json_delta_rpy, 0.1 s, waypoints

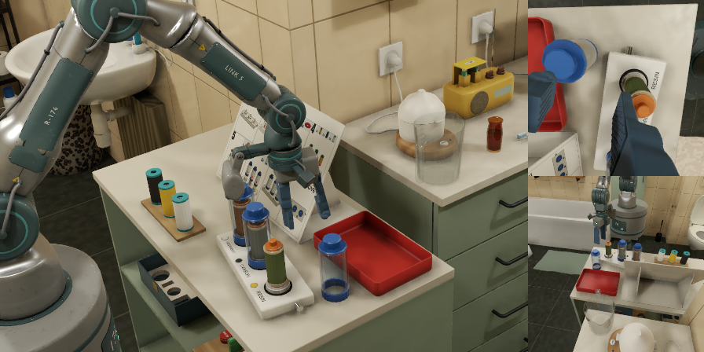R 549 121 982, 0 0 -100, -100 -8 0, 57. Base. Camera 394 -1164 1838, 7 86 -50, 99 -14 -10

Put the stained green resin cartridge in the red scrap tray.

{"arm": {"position": {"x": -67.2, "y": 8.9, "z": -2.5}, "rotation": {"roll": -0.5, "pitch": 0.2, "yaw": 0.0}}, "base": {"forward": 0.4, "left": 0.8, "turn_left": 0.0}}
